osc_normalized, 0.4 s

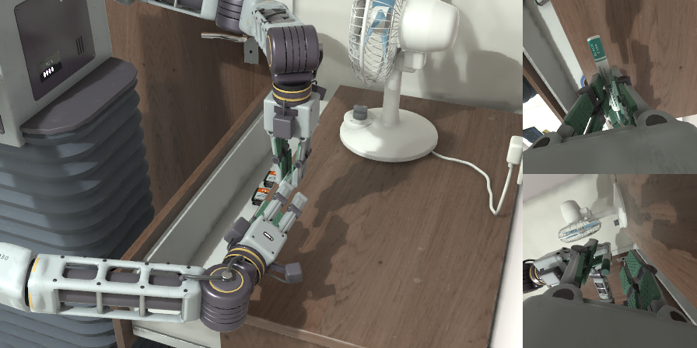R 632 -153 1045, 0 100 0, -58 0 -82, 50. L 621 -75 1066, 0 0 -100, 100 0 0, 15. Camera 972 -1040 1770, -32 76 -57, 93 38 -2

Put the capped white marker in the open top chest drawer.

[0.002, -0.099, 0.002, 0.000, 0.000, 0.000, 0.11, 0.000, 0.000, 0.000, 0.000, 0.000, 0.000, 0.99]
